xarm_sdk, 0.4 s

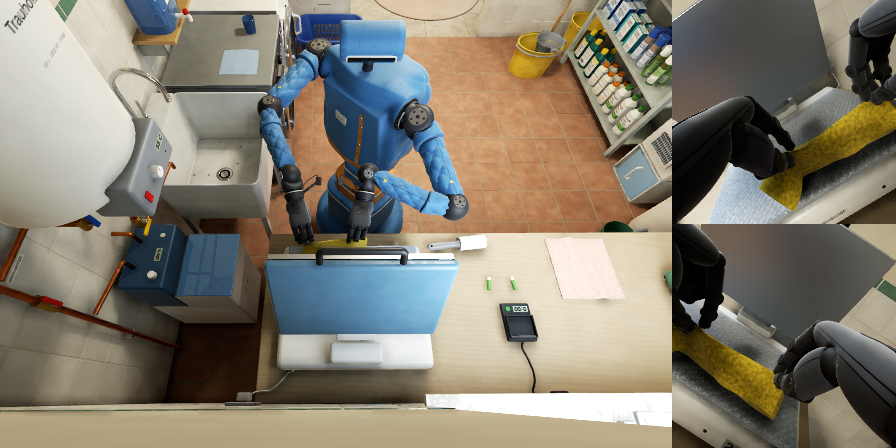R 601 249 1032, 18 44 -88, 56 69 46, 0, tips 18 43 121, 24 53 123, 6 57 124, -13 51 121. L 501 348 1031, 38 16 -91, -69 -60 -40, 0, tips 17 -37 124, 24 -56 125, 6 -44 74, -13 -40 65. Camera 883 652 2075, -33 -32 -89, -70 71 0
right.set_servo_cartesian([601.3, 248.7, 1032.0, 152.4, -7.1, 144.4])
right.set_gripper_position(0)
right.move_thumb(18.2, 42.9, 121.4)
right.move_index(24.1, 53.1, 122.8)
right.move_middle(5.6, 57.4, 124.4)
right.move_ring(-13.0, 51.4, 121.0)
left.set_servo_cartesian([500.8, 348.3, 1030.8, -156.5, -7.0, -51.9])
left.set_gripper_position(0)
left.move_thumb(16.9, -37.3, 123.6)
left.move_index(24.3, -55.9, 125.4)
left.move_middle(5.6, -43.5, 74.0)
left.move_ring(-13.1, -40.4, 65.4)

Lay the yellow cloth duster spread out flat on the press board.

right.set_servo_cartesian([581.0, 228.1, 990.3, 162.8, -5.8, 144.3])
right.move_thumb(18.0, 47.6, 119.5)
right.move_index(24.1, 50.3, 121.8)
right.move_middle(5.6, 55.0, 122.9)
right.move_ring(-13.0, 51.3, 121.0)
left.set_servo_cartesian([481.0, 327.9, 989.4, -166.8, -5.8, -51.6])
left.move_thumb(17.0, -39.4, 123.4)
left.move_index(24.3, -54.0, 124.2)
left.move_middle(5.6, -43.6, 73.6)
left.move_ring(-13.2, -40.4, 65.0)
